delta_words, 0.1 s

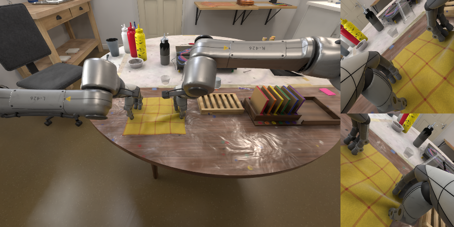R 37 395 447, 0 100 1, -17 -1 98, 31, tips 15 29 134, 25 75 135, 6 77 135, -11 72 132. L -136 395 449, 0 100 0, -20 0 -98, 41, tips 14 -22 134, 25 -80 135, 6 -80 135, -11 -78 131. Base. Head 5 42. Camera 411, 0 67 74, 100 0 0

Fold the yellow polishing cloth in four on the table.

R down 3 tipaway 0 open 9t499493500i500503500m500502500r500507500 L down 4 away 1 tipaway 0 close 30t502478495i499512497m500507498r500504500 B500500500 E500500
